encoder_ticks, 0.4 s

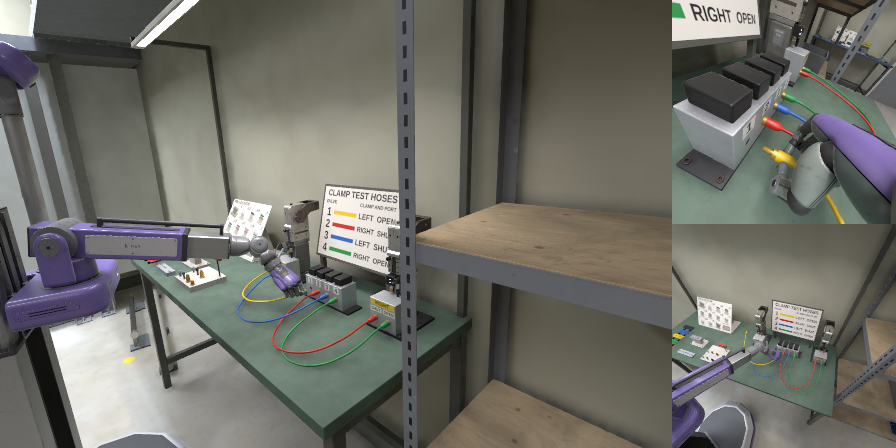R joints 8 79 113 -30 -51 84, 738 -152 33, 31 15 -94, 31 -95 -5, 0, tips 18 35 104, 18 60 105, 7 32 69, -8 28 63, -17 31 55. Torso joints 683. Base. Camera 402 -1308 586, 39 89 -24, 91 -41 -6
2139,2950,113,1709,1466,3009,0,18,35,104,18,60,105,7,32,69,-8,28,63,-17,31,55,683,0,0,2048

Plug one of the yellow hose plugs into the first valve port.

2137,2950,112,1708,1465,3011,0,19,45,98,21,49,98,7,33,70,-8,28,61,-17,31,56,683,0,0,2048
